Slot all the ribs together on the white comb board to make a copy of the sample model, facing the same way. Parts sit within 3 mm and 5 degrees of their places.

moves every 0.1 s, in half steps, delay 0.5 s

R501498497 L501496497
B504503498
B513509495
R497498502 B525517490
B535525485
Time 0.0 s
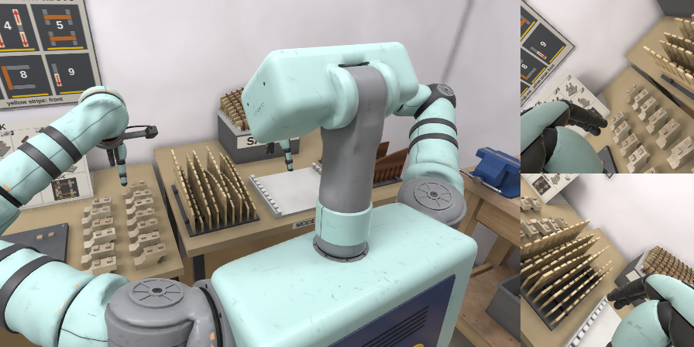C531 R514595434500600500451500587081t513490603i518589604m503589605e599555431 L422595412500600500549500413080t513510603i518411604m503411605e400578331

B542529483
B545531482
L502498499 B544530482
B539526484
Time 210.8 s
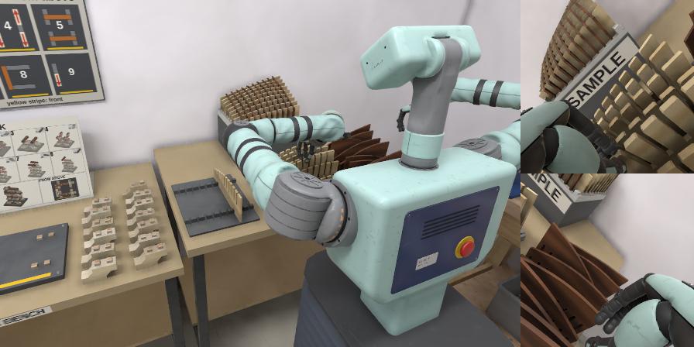C531 R630609520501600500460500592014t512526604i517552605m503552605e691559445 L542630500498600509551509415001t513469604i518456606m503454606e490585439

hold
L501498497
L501500497499500503500
L501500497
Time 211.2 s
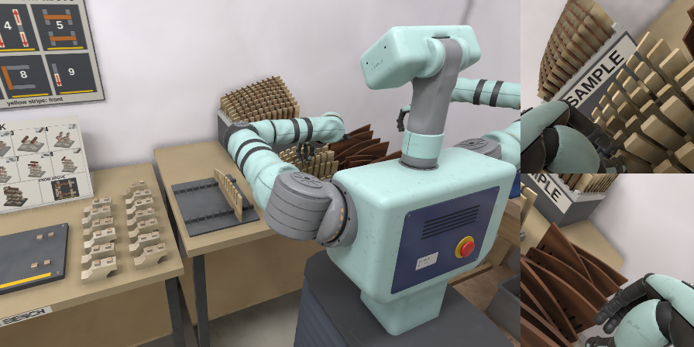C531 R630609520501600500460500592014t512526604i517552605m503552605e691559445 L542631500498600509551509415001t513469604i518456606m503454606e490586439

L502498499
L502498499498500501500
L501498497499500503500
hold
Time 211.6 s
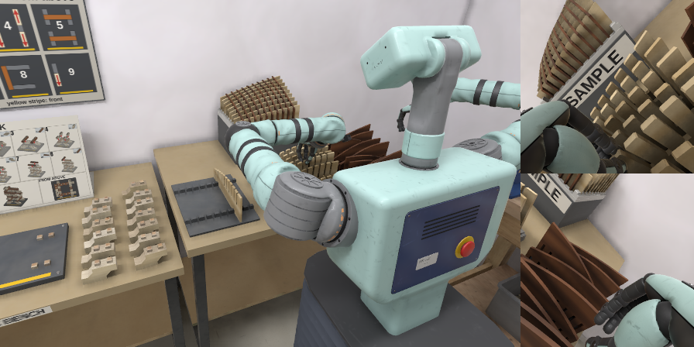C531 R630609520501600500460500592014t512526604i517552605m503552605e691559445 L542632500496600508551509415001t513469604i518456606m503454606e491586439

hold
L499498498t501492498i500503499
Lt500497500i500501500m500501500
L498496497t500501500i500499500m500499500
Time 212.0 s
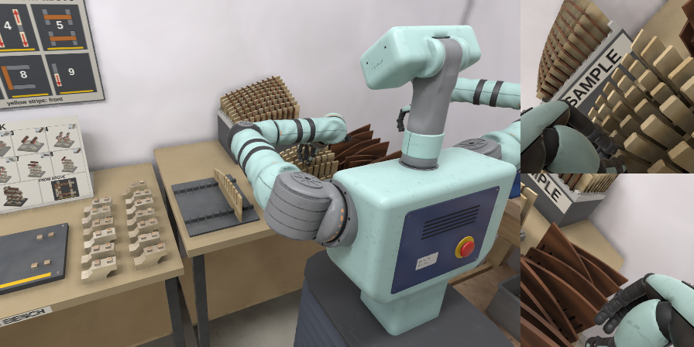C531 R630609520501600500460500592014t512526604i517552605m503552605e691559445 L543632500494600507551509414001t513469604i518456606m503454606e492586440

Lt500501500m500498500
Lt500502500i500498501m500497500
Lt500502500i500496501m500497500
Lt500503499i500493500m500496500
Li499495500
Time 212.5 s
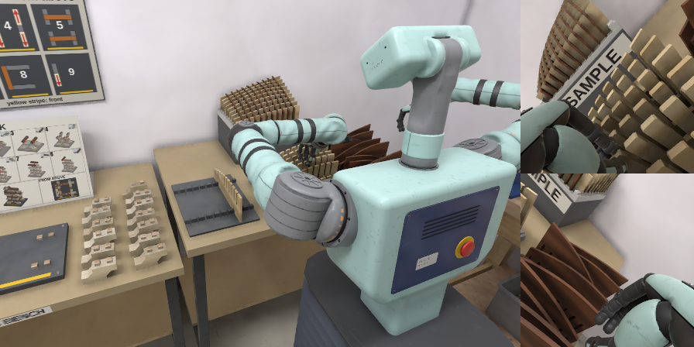C531 R630609520501600500460500592014t512526604i517552605m503552605e691559445 L543633500494600507551509415002t512470605i518456606m503454606e492586440

Lt500501500i500497500
Lt500498500
Lm500499500
L500494496
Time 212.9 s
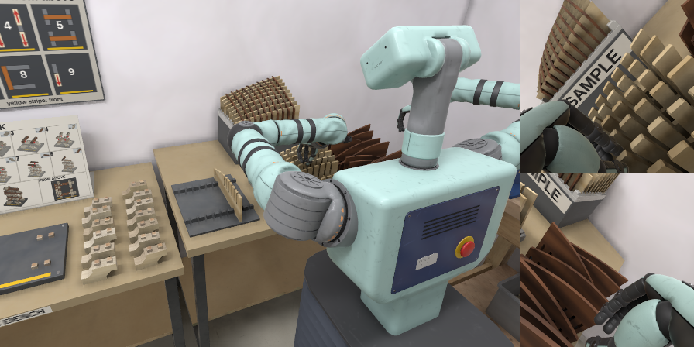C531 R630609520501600500460500592014t512526604i517552605m503552605e691559445 L543633500494600507551509415007t512472605i518454606m503452606e492586440

L500492496
L500492496i500497499
L500490496i500498499
L500490496m500501500
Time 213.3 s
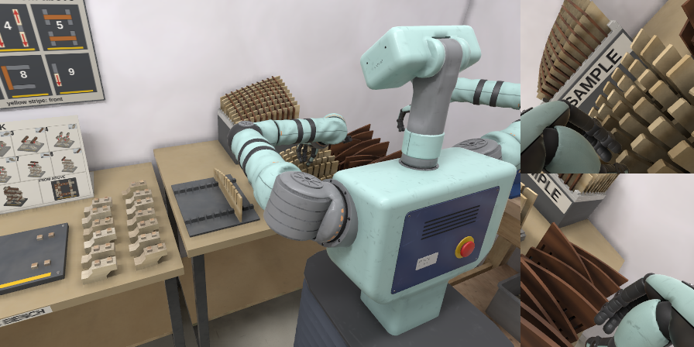C531 R630609520501600500460500592014t512526604i517552605m503552605e691559445 L543633500494600507551509415012t512474604i518450607m503449606e492586440

L499492498
L499494498i500501500
hold
hold
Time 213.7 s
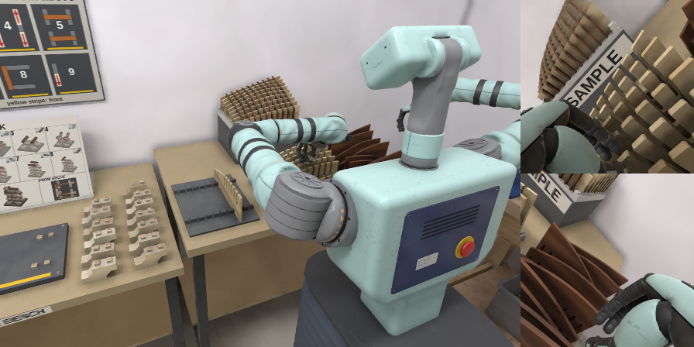C531 R630609520501600500460500592014t512526604i517552605m503552605e691559445 L543632500494600507551509414010t512472604i518450606m503448606e492585440

hold
L498490497t500501500i500499500m500499500
L498482497500502500500
L495472496500504500500
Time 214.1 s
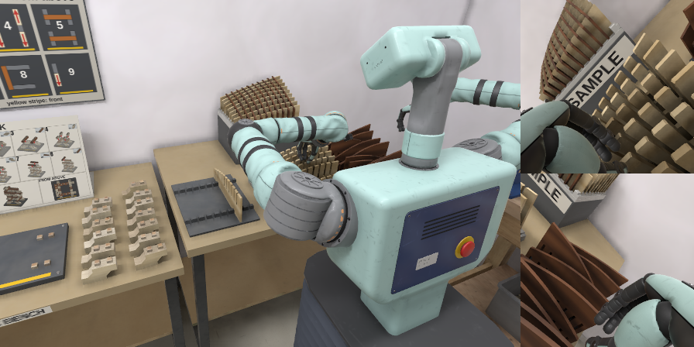C531 R630609520501600500460500592014t512526604i517552605m503552605e691559445 L543631500494600507551509415011t512472604i518448606m503449606e492585440

L490466494500506500500
L483472491500512500500
L474482487500518500500
L466490485499524498500
